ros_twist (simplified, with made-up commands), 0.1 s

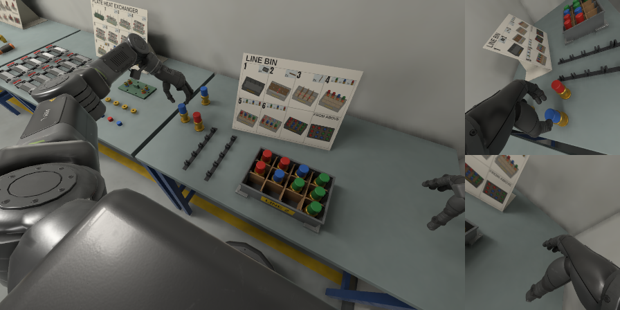R 425 -330 1026, 0 0 -100, 100 1 0, 96, tips 15 -12 123, 21 106 124, 4 106 125, -13 107 122, -28 104 102. L 494 511 973, 0 -1 -100, -49 87 -1, 42, tips 15 -18 124, 23 -75 125, 7 -75 125, -9 -41 66, -21 -39 59. Base. Head 28 56. Camera 55 34 1475, 49 26 -83, 47 -88 0

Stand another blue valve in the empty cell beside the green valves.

right_twist: {linear: {x: 0.000, y: 0.000, z: 0.000}, angular: {x: 0.00, y: 0.00, z: 0.00}}
right_gripper: {position: 0.096}
right_thumb: {thumb_x: 0.000, thumb_y: 0.000, thumb_z: 0.000}
right_index: {index_x: 0.000, index_y: 0.000, index_z: 0.000}
right_middle: {middle_x: 0.000, middle_y: 0.000, middle_z: 0.000}
right_ring: {ring_x: 0.000, ring_y: 0.000, ring_z: 0.000}
right_little: {little_x: 0.000, little_y: 0.000, little_z: 0.000}
left_twist: {linear: {x: 0.001, y: 0.000, z: -0.021}, angular: {x: -0.01, y: 0.00, z: 0.02}}
left_gripper: {position: 0.042}
left_thumb: {thumb_x: 0.000, thumb_y: 0.000, thumb_z: 0.000}
left_index: {index_x: 0.000, index_y: 0.000, index_z: 0.000}
left_middle: {middle_x: 0.000, middle_y: 0.000, middle_z: 0.000}
left_ring: {ring_x: 0.000, ring_y: 0.000, ring_z: 0.000}
left_little: {little_x: 0.000, little_y: 0.000, little_z: 0.000}
cmd_vel: {linear: {x: 0.000, y: 0.000}, angular: {z: 0.00}}
head: {pan: 0.00, tilt: 0.00}
